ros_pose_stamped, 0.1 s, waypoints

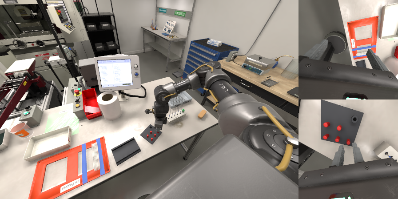R 442 -308 67, 1 0 -100, 73 -68 0, 24. L 421 403 348, 1 -1 -100, 87 -50 1, 110. Base. Camera 121 -42 721, 62 -37 -69, -51 -86 0
right_pose: {position: {x: 0.4417, y: -0.3078, z: 0.0670}, orientation: {x: -0.917, y: -0.399, z: -0.004, w: 0.001}}
right_gripper: {position: 0.0239}
left_pose: {position: {x: 0.4208, y: 0.4026, z: 0.3479}, orientation: {x: 0.866, y: 0.501, z: 0.000, w: 0.005}}
left_gripper: {position: 0.1100}
base: {forward: 0.0000, left: 0.0000, turn_left: 0.000}

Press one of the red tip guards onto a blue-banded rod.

right_pose: {position: {x: 0.4417, y: -0.3087, z: 0.0266}, orientation: {x: -0.918, y: -0.397, z: -0.006, w: 0.002}}
left_pose: {position: {x: 0.4208, y: 0.4020, z: 0.3481}, orientation: {x: 0.867, y: 0.498, z: -0.004, w: 0.003}}
base: {forward: -0.0002, left: -0.0001, turn_left: 0.000}
